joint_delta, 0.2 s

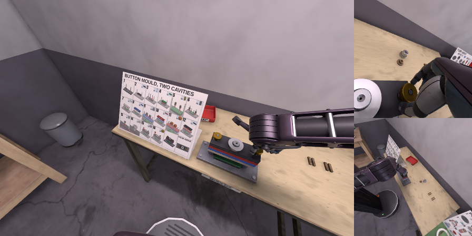R joints 119 27 -129 124 -111 82 -44, 460 -126 152, 1 -2 -100, 77 -64 2, 23, tips 13 15 105, 13 64 105, 5 37 62, -8 34 55, -18 34 49. Torso joints 677. Base. Camera 124 33 559, 63 30 -72, 43 -90 0

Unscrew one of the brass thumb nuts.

R500501499502498500501492t500506500i500495500m500500500r500500500l501499501 B500500500
